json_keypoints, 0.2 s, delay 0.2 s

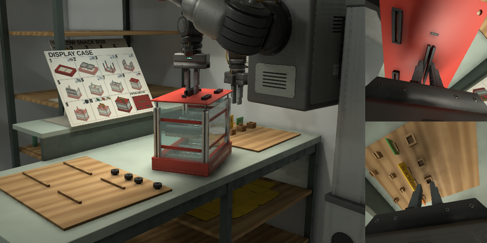R 643 -318 146, 0 0 -100, -100 0 0, 20. L 484 59 247, 0 -1 -100, 86 50 0, 17. Base. Camera -587 957 454, 76 -61 -22, -63 -78 0
{"right": {"points": [642.8, -317.8, 266.5, 662.8, -317.9, 146.5, 622.6, -317.8, 146.5]}, "left": {"points": [484.3, 60.2, 367.2, 500.0, 68.5, 247.1, 468.4, 50.0, 247.2]}, "base": [0.0, 0.0, 0.000]}

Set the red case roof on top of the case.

{"right": {"points": [642.5, -317.7, 266.7, 662.6, -317.8, 146.7, 622.3, -317.7, 146.8]}, "left": {"points": [484.1, 60.8, 363.4, 492.6, 64.9, 243.3, 475.2, 54.7, 243.4]}}
